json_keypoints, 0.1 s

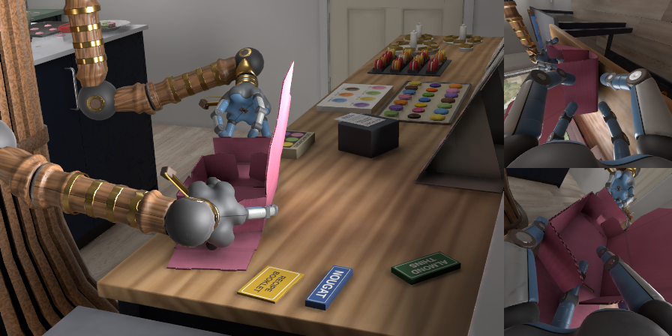R 634 -132 838, -23 91 -33, 97 25 0, 181, tips 0 -103 181, 32 6 190, 1 98 181, -14 1 185. L 540 175 873, 25 -81 -53, -74 20 -65, 70, tips 0 45 179, 45 0 179, 0 -45 178, -44 0 179. Base. Camera 1238 -1339 1411, -38 86 -34, 92 39 -5
{"right": {"points": [662.0, -241.4, 877.5, 536.5, -156.4, 838.1, 731.4, -106.7, 837.9], "thumb": [0.0, -102.9, 180.9], "index": [31.7, 5.7, 190.0], "middle": [0.7, 97.9, 180.8], "ring": [-13.8, 1.4, 184.5]}, "left": {"points": [510.5, 272.8, 935.8, 507.2, 184.1, 843.3, 573.6, 166.5, 901.9], "thumb": [0.0, 45.2, 179.1], "index": [45.1, -0.4, 178.5], "middle": [0.3, -44.7, 178.4], "ring": [-44.2, 0.0, 178.7]}, "base": [0.0, 0.0, 0.000]}

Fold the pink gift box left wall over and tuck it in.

{"right": {"points": [660.3, -240.2, 869.2, 529.4, -155.6, 834.4, 733.5, -102.9, 833.0], "thumb": [0.0, -106.4, 180.9], "index": [31.6, 5.8, 189.9], "middle": [-0.3, 106.2, 179.2], "ring": [-20.4, 1.0, 186.7]}, "left": {"points": [510.5, 272.9, 935.8, 507.1, 184.3, 843.2, 573.7, 166.6, 901.9], "thumb": [0.0, 45.7, 179.0], "middle": [0.3, -45.0, 178.6], "ring": [-44.2, -0.6, 178.8]}}
